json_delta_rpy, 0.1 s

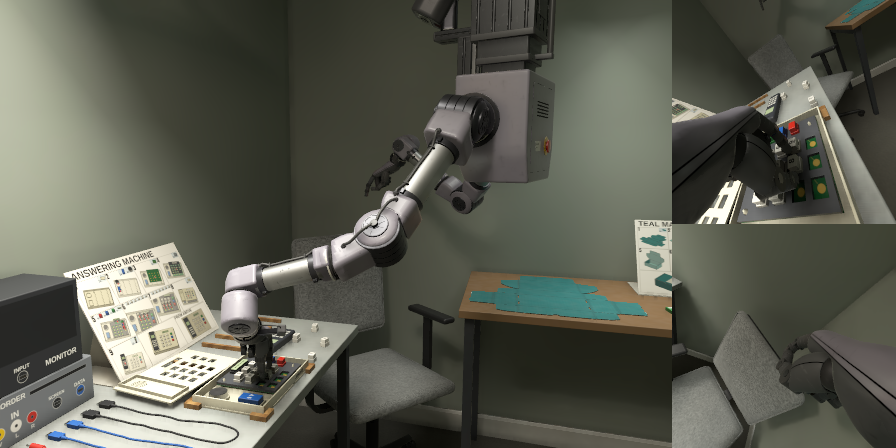R 592 -425 369, 0 0 -100, 100 0 0, 0, tips 33 78 94, 26 110 121, 5 40 64, -11 37 59, -27 36 54. L 393 501 45, 5 -16 -99, -53 84 -16, 14, tips 15 -26 124, 22 -67 126, 5 -44 74, -11 -40 66, -27 -38 60. Base. Camera -374 1344 543, 55 -82 -14, -83 -56 -1

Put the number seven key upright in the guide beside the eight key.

{"left": {"position": {"x": -0.2, "y": 0.1, "z": 4.0}}}
